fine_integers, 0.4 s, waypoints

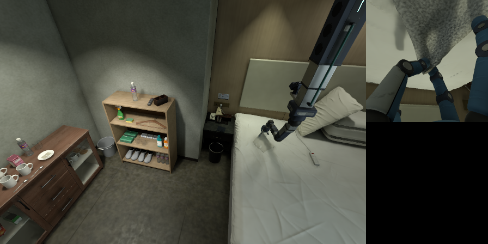R 487 39 64, 40 4 -91, 54 80 27, 0, tips 0 -4 147, 90 0 145, -1 9 151, -89 0 145. Base. Camera -1420 838 1529, 79 13 -60, 16 -99 0
48720,3912,6359,8617,26121,2305,0,0,-395,14692,8956,-11,14512,-72,937,15083,-8946,-1,14520,0,0,0

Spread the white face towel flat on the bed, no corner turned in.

48753,3903,6341,8627,26114,2317,0,0,2482,12530,9032,-10,14467,-33,-3774,11201,-8908,-1,14528,-15,-1,0
